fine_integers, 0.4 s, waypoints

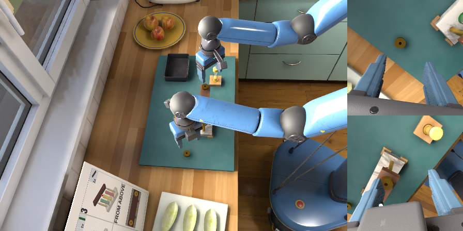R 604 -20 175, 0 0 -100, -64 -77 0, 70. L 630 253 134, 0 0 -100, -77 -64 0, 56. Camera 457 696 1066, 23 -48 -85, -96 -26 -11
60428,-1958,17514,29489,-10748,4,7000,62974,25322,13389,-28468,13251,-27,5608

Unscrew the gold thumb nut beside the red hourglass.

60760,-989,16987,26367,-16996,-38,4400,62937,25334,13359,-28474,13240,-26,5608
